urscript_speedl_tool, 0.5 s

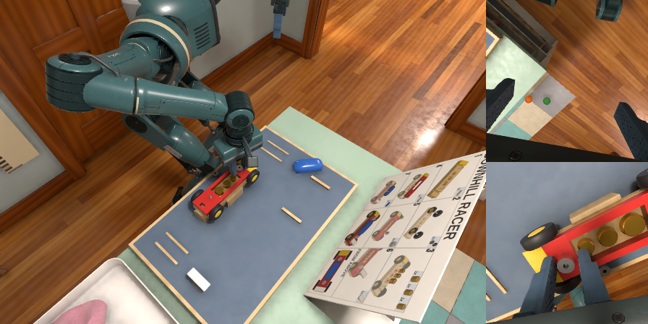R -12 665 467, 0 100 0, -83 0 -55, 25. L 104 486 851, 0 100 0, 20 0 98, 110. Base. Camera 758, 0 81 59, 100 0 0

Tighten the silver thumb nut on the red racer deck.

speedl(in_tool([0.000, -0.002, 0.000, 0.00, 0.01, -2.09]), a=5) # right
rq_move(197) # right
speedl(in_tool([0.000, 0.000, 0.000, 0.00, 0.00, 0.00]), a=5) # left
rq_move(0) # left
set_base([0.000, 0.000, 0.000])
